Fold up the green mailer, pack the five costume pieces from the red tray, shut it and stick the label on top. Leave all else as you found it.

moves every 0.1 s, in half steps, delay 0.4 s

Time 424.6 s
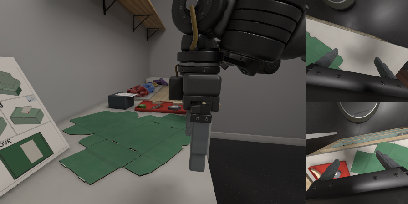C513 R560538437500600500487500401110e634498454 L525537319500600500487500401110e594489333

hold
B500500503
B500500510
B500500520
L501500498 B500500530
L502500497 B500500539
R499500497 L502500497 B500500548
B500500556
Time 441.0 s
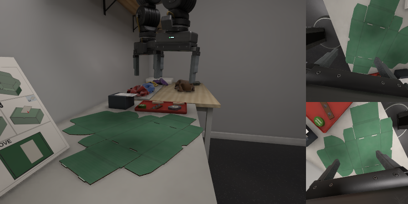C513 R499512422500600500580499440110e551419447 L523511380496600503420495560110e489418333

hold
hold
hold
hold
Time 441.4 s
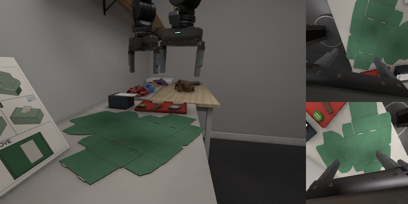C513 R496510418500600500580500440110e548417439 L526509384496600503420495560110e493412341

hold
hold
hold
R502502501 L500502500
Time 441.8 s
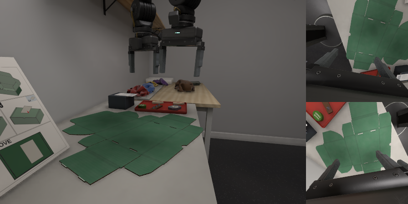C513 R496510418500600500580500440110e548417440 L526509384496600503420495560110e493412341

R502508501e499508502 L502510501e500512500
R500520500e500520500 L502522501e500524500
R498534499e500532500 L500534500e500534500
R498544499e500542500 L498542499e500542500
R500552500e500550500 L500550500e500552500
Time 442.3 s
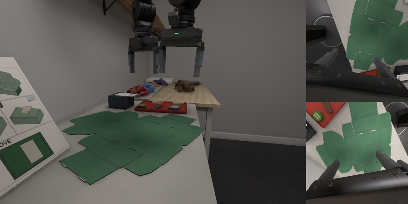C513 R496510418500600500580500440110e548417440 L526509384496600503420495560110e493412341

R500558500e501556498 L500558500e500558500
R500556500e501554498 L500558500e502556501
R500548500e500548500 L500548500e500548500
R500542500e499544502 L500542500e500544500
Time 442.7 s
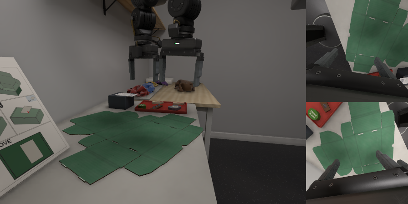C513 R496518418500600500580499440110e548424440 L526517384496600503420495560110e493419341

R503546499e500548500 L500546500e500546500
R500540500e500540500 L500540500e500540500
R500542500e500540500 L500542500e500542500
R500542500e500544500 L500544500e500544500
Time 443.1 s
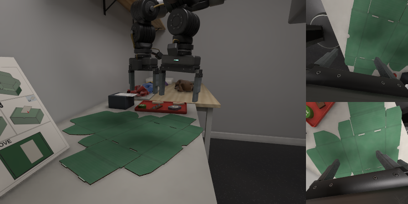C513 R496530418500600500580500440110e548435439 L526528384496600503420495560110e493430341

R501540498e502542501 L500540500e500542500
R500540500e500540500 L500540500e500540500
R500542500e500540500 L501540498e500540500
R500544500e500544500 L500542500e500542500
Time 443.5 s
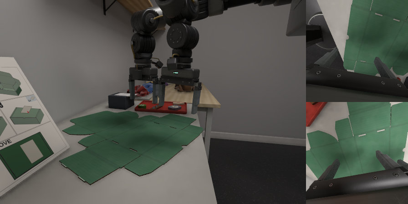C513 R496539418500600500580500440110e548444439 L526538384496600503420495560110e493439341

R500544500e502546501 L500544500e500546500
R500544500e502544501 L500544500e500546500
R500536500e501540503 L500538500e500540500
R500526500e500532504 L500528500e500530500
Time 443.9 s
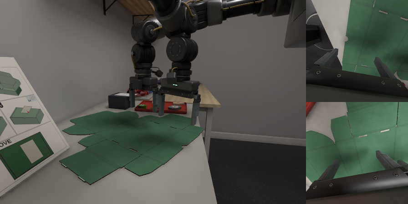C513 R496548418500600500580500440110e548453439 L526546384496600503420495560110e493448341

R502516501 L500514500
hold
R500500500 L503500499
hold
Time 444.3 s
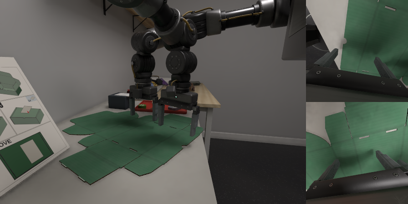C513 R496556418500600500580500440110e548462439 L526555384496600503420495560110e493458341

hold
L500502500
R501508498 L500506500
R499522497502500501500 L501516498
